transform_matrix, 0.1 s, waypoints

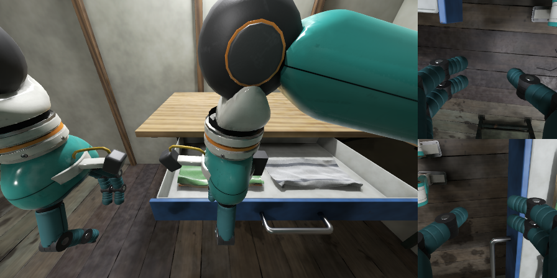R 346 -18 840, 10 4 -99, 100 0 10, 42, tips 0 -30 146, 12 29 146, -12 29 147. L 339 181 841, 10 -4 -99, -100 0 -10, 42, tips 0 30 146, 12 -29 147, -12 -29 147. Base. Head 0 30. Camera 198 0 1068, 87 0 -50, 0 -100 0
right matrix: -0.008 0.995 0.097 0.346 0.999 0.004 0.040 -0.018 0.039 0.097 -0.994 0.840; gripper: 0.042; thumb: 0.000 -0.030 0.146; index: 0.012 0.029 0.146; middle: -0.012 0.029 0.147
left matrix: -0.001 -0.995 0.095 0.339 -0.999 -0.003 -0.036 0.181 0.036 -0.095 -0.995 0.841; gripper: 0.042; thumb: 0.000 0.030 0.146; index: 0.012 -0.029 0.147; middle: -0.012 -0.029 0.147
base: 0.000 0.000 0.000
head: -0.001 0.524

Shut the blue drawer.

right matrix: -0.010 0.995 0.102 0.346 0.999 0.006 0.041 -0.018 0.040 0.102 -0.994 0.840; middle: -0.012 0.029 0.146
left matrix: -0.001 -0.995 0.100 0.339 -0.999 -0.003 -0.035 0.180 0.035 -0.100 -0.994 0.842; thumb: 0.000 0.030 0.145
base: -0.001 0.003 0.000
head: -0.001 0.526
